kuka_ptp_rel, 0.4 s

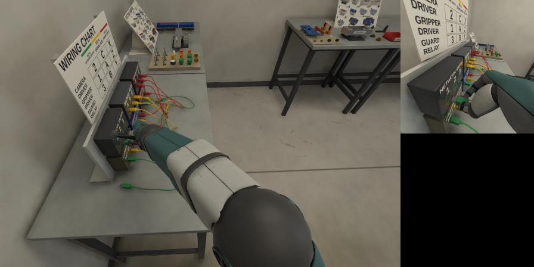R joints -88 38 84 9 51, 47 732 165, -46 38 -80, 65 76 -1, 1, tips 15 36 124, 16 59 125, 7 45 63. Torso joints 598. Base. Head 53 49. Camera -12 236 698, 40 52 -75, 79 -61 0

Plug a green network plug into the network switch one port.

PTP_REL {A1 -0.36, A2 0.87, A3 -1.33, A4 0.30, A5 -0.70}
GRIP(0.0)
